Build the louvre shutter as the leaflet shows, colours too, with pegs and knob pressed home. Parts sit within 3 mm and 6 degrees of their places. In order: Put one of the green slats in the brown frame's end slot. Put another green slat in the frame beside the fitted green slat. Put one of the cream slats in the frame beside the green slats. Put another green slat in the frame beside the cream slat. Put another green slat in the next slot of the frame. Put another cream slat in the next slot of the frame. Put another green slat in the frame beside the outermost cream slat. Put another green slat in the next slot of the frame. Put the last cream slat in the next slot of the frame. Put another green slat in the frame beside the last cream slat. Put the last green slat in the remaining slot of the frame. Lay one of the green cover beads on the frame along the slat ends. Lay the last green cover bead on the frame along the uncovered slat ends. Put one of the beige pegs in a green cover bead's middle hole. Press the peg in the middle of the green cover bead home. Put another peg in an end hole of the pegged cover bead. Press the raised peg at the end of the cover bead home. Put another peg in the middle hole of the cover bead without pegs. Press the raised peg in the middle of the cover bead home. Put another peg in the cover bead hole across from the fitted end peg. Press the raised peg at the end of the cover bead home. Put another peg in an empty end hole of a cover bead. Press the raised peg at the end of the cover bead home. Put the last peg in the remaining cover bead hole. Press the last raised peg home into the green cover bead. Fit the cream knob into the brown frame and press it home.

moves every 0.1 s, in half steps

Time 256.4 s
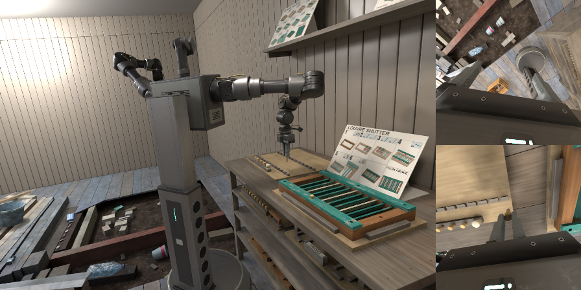C514 R582608582500600500530500405016e599512531 L388527720500600500584500446110e343447678

R484500380
R472500381
R461500386e416502375
R451498391e409496382
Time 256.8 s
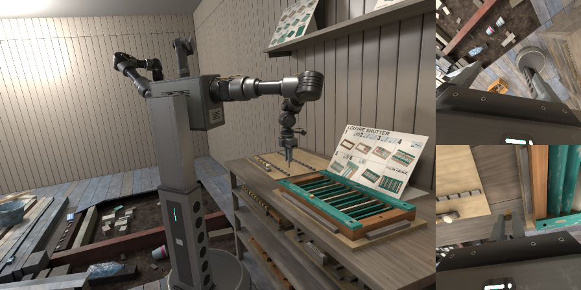C514 R577608559500600500530500405016e586512505 L388527720500600500584500446110e343448677

R443498392
R438498393
R443502404
R452506419e393492427
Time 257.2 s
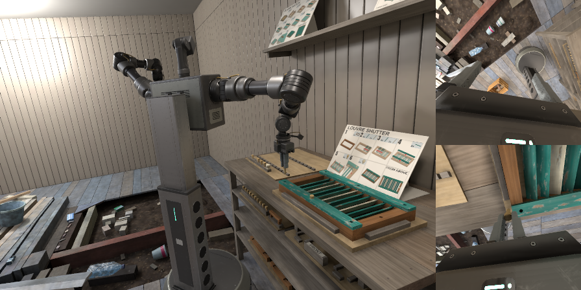C514 R566608539500600500530500405016e565509485 L388527720500600500584500446110e343447678

R466510442e417502447
R479512466
R491512485
R498510496
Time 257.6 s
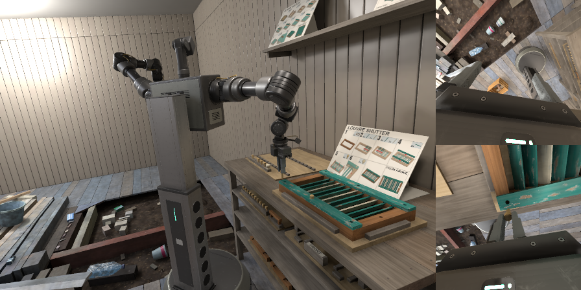C514 R561610530500600500530500405016e553510478 L388527720500600500584500446110e343448677

hold
R500502500
hold
R500500500
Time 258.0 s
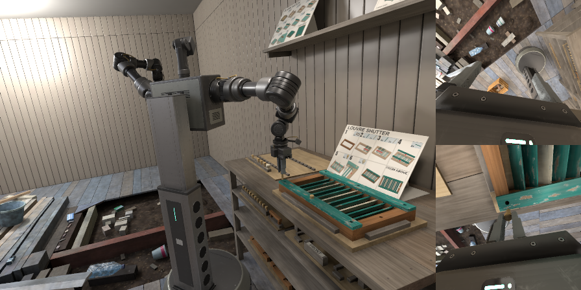C514 R561611530500600500530500405016e553510478 L388527720500600500584500446110e343448677

hold
hold
hold
R512504503
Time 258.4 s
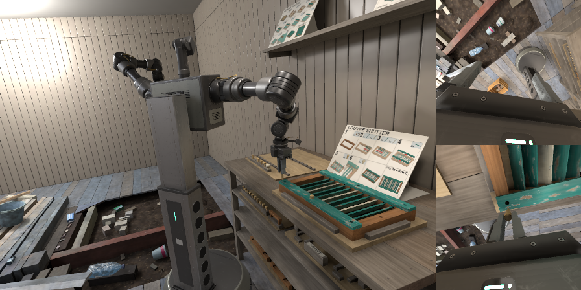C514 R561611530500600500530500405016e553510478 L388527720500600500584500446110e343448677

R520508506
R520512506
R512514505
R506516503
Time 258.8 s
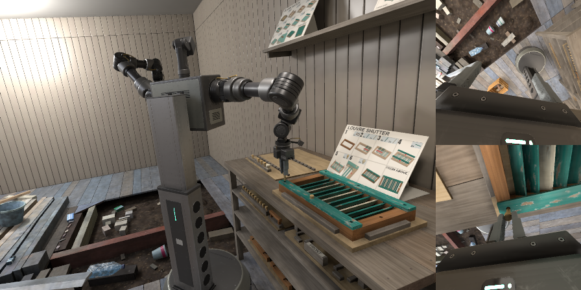C514 R564613531500600500530500405016e556511480 L388527720500600500584500446110e343448677

R502518500
R500520500
R498524500
R500524500
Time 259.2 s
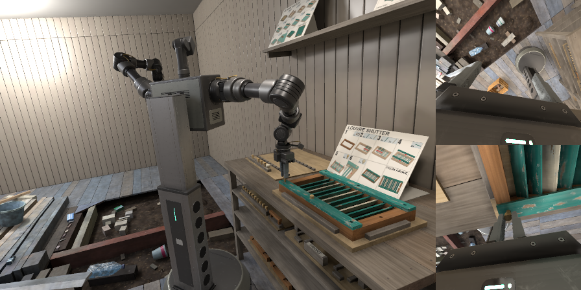C514 R564617531500600500530500405016e557514480 L388527720500600500584500446110e343448677

R500522500e498518500
R500516500
hold
hold
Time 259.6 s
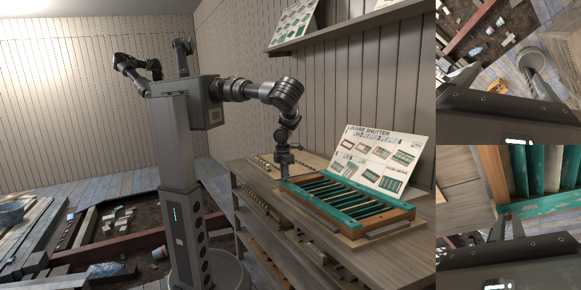C514 R564619531501600500530499405016e557516480 L387527720500600500584500446110e343447678

hold
hold
R502504500
R500500500500500502510
hold
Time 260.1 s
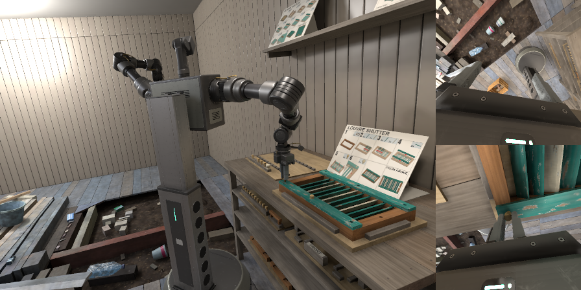C514 R564619531500600500530500405016e557516480 L388527720500600500584500446110e343448677

hold
hold
R500498500
R500488500
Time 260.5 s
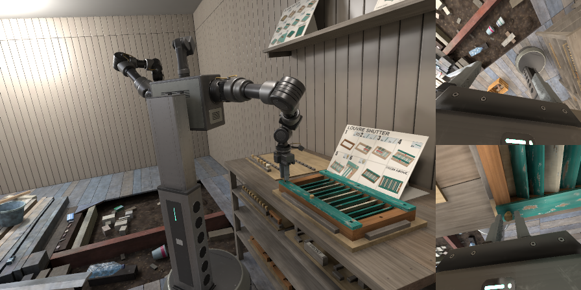C514 R564619531500600500530500405026e557515481 L388527720500600500584500446110e343447677

R500478500
R500476500
R500480500
hold
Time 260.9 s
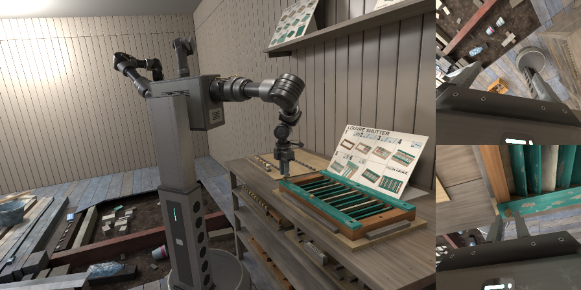C514 R565615531500600500530500405026e557513480 L388527720500600500584500446110e343447677

R500496500
hold
R502500500500500500474
hold
R500500500
hold
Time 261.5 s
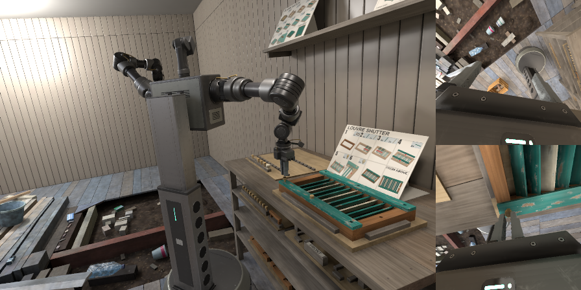C514 R565614532499600500530500405004e557512480 L388527720500600500584500446110e343447677

hold
hold
R500506500
R500516500
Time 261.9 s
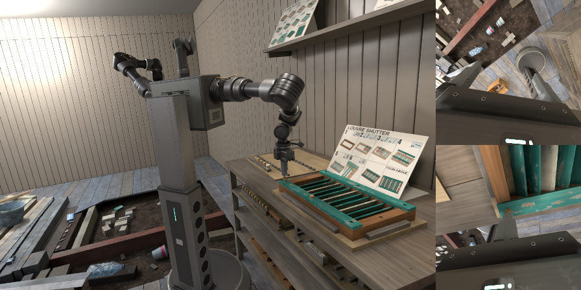C514 R564615531500600500530500405000e557512480 L388527720500600500584500446110e343447677

R500526500
R500530500
R500528498e496522498
R502528500e498522498
